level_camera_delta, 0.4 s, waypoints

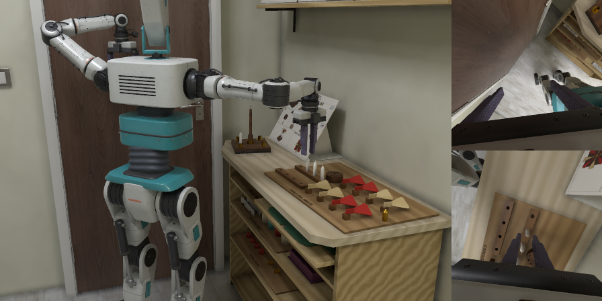R 320 534 1750, 0 100 0, 86 0 51, 30. L -472 294 2156, 0 100 0, 89 0 -46, 128. Base. Camera 1492, 0 29 96, 100 1 0

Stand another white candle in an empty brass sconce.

R503548503 L500500500 B500500500
